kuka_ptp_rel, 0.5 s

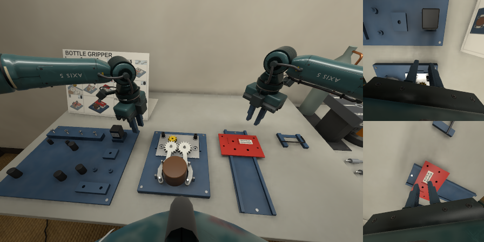R joints 95 49 -92 92 -87 92 -83, 501 -261 938, 0 0 -100, -82 -58 0, 22. L joints 105 36 -110 96 -79 78 -50, 485 159 918, 1 0 -100, 96 -29 1, 26. Torso joints 345. Base. Head 0 42. Camera 113 0 1279, 74 0 -67, 0 -100 0

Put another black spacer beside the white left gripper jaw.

R: PTP_REL {A1 0.05, A2 0.03, A3 0.02, A4 0.04, A5 0.03, A6 0.05, A7 0.01}
L: PTP_REL {A1 2.32, A2 18.51, A3 -2.94, A4 0.65, A5 -2.71, A6 2.18, A7 -12.86}
